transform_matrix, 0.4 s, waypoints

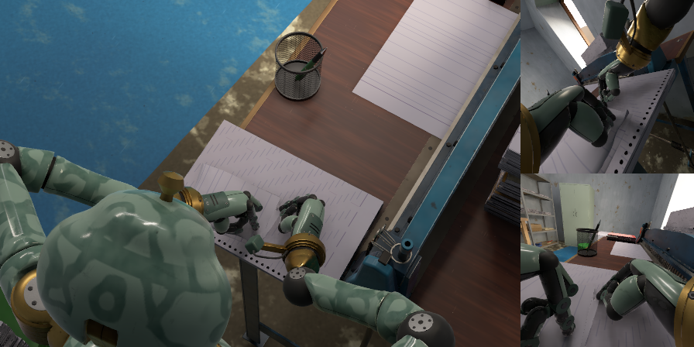R 440 56 26, 24 63 -74, 97 -17 17, 0, tips 18 37 67, 17 28 98, 5 36 62. L 375 84 34, 16 -40 -91, -83 44 -34, 0, tips 18 -37 68, 14 -42 105, 5 -37 63. Camera -34 -206 1309, 35 23 -91, 54 -84 -1
right matrix: 0.018 0.971 0.237 0.440 0.756 -0.168 0.633 0.056 0.654 0.168 -0.737 0.026; gripper: 0.000; thumb: 0.018 0.037 0.067; index: 0.017 0.028 0.098; middle: 0.005 0.036 0.062
left matrix: -0.535 -0.831 0.155 0.375 -0.804 0.444 -0.395 0.084 0.260 -0.336 -0.905 0.034; gripper: 0.000; thumb: 0.018 -0.037 0.068; index: 0.014 -0.042 0.105; middle: 0.005 -0.037 0.063

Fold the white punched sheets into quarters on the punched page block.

right matrix: 0.019 0.972 0.235 0.439 0.758 -0.167 0.630 0.056 0.652 0.166 -0.740 0.023; index: 0.016 0.032 0.101
left matrix: -0.532 -0.834 0.145 0.365 -0.805 0.446 -0.392 0.085 0.262 -0.326 -0.908 0.028; thumb: 0.018 -0.037 0.067; index: 0.016 -0.032 0.101
